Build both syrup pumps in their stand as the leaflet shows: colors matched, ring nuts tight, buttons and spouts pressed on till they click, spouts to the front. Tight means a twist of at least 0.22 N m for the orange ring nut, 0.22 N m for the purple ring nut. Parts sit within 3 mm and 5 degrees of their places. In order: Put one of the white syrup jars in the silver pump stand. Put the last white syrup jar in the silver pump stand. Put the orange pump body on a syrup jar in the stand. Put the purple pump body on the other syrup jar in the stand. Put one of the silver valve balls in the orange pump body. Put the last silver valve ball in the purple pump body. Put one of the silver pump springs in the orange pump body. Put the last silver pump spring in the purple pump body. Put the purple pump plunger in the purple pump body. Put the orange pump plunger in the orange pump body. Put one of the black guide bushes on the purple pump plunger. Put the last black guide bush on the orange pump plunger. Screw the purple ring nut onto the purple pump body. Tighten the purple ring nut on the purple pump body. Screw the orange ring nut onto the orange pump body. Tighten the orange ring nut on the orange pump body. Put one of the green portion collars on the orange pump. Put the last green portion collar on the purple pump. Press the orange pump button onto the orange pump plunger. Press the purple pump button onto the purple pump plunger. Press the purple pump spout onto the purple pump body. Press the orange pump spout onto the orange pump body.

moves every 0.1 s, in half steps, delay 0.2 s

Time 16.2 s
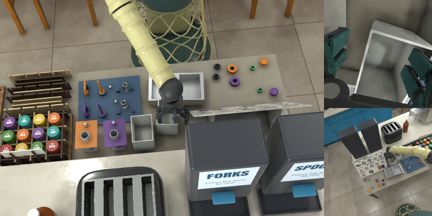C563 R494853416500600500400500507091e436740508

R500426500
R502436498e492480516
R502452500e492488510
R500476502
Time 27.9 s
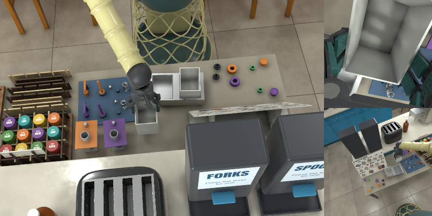C563 R468837428500600499400500494084e413725523

R537498594502504500500
R535500594502504500500e508462544
R533500588500504500500
R530500580500504500500
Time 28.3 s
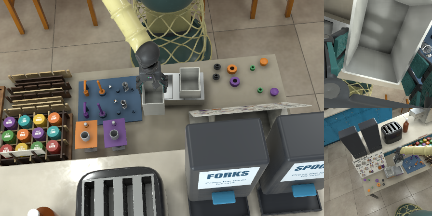C563 R476835448500600500400500498084e416715534

R524500564502504500500
R516500544
R506500520
hold
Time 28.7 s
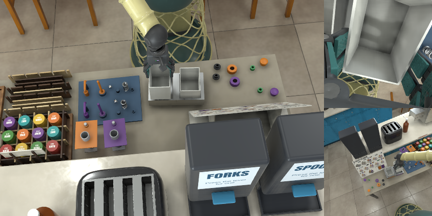C563 R482836464499600500400499501084e419709541

R502498500
hold
R500502500
R500514500
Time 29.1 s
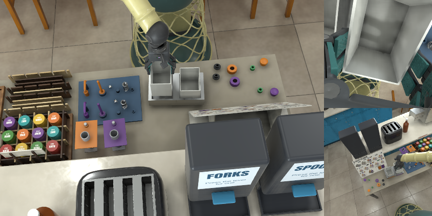C563 R482836466500600500400500501084e419709542

R500526500
R502534500e502512482
R502538502e504514480
R500540502
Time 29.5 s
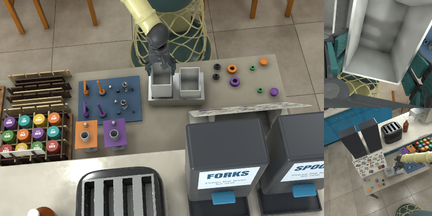C563 R482840465500600500400500501084e420711539

R500538502
R500530500
R500520500
R500510500
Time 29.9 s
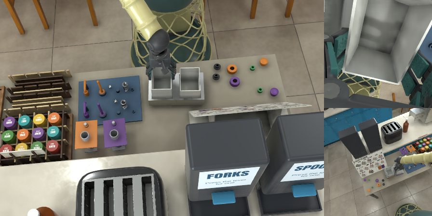C563 R482848466500600500400500501084e422713535

hold
hold
R500500502500500500514
R500500502500500500511
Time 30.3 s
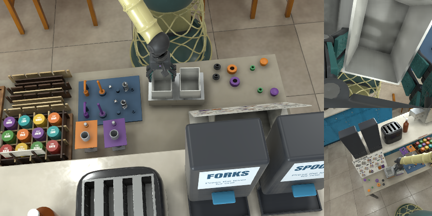C563 R482851466500600500400500501084e423714534

hold
hold
hold
hold
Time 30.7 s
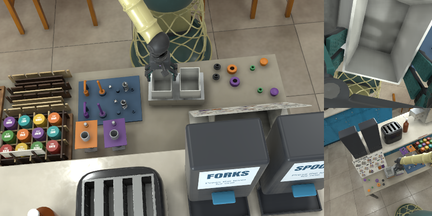C563 R482851466500600500400500501095e423714535

R498456498
R490420490
R464434470e454494516
R438474446500498500460
R422496430502498500460
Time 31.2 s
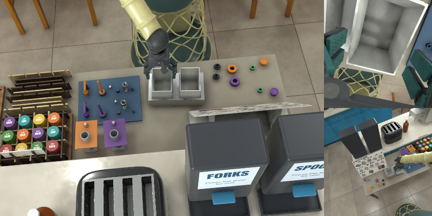C563 R480840464500600499400500501096e417711539

R420496433500498500461
R424492436
R424492436500498502500e454528478
R422494432500496502500
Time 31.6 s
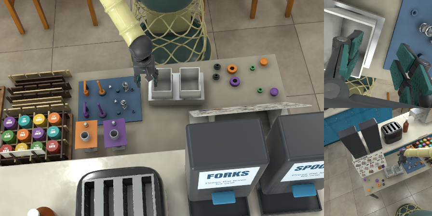C563 R463838450501600500400501499051e406717535

R422496432
R424494434498498500500
R424494436
R422492434500498502500e466534478
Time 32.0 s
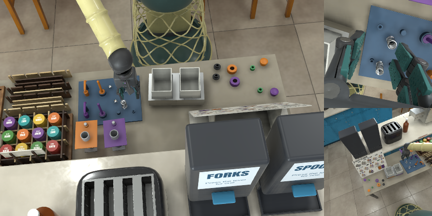C563 R446836435500600500400500497051e397724530

R424492434500498502500
R424494434498498500500
R424494434498498500500
R422492434498498502500
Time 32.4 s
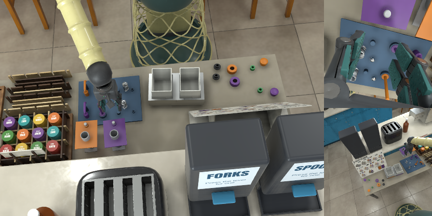C563 R429835421500600501400500496051e390732524

R426494436498498502500
R440496446e486540474
R452496458500498500500
R466496470
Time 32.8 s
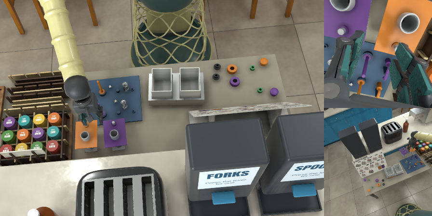C563 R412834407500600500400500494051e386741518

R480496482
R492496492498500502500
hold
hold
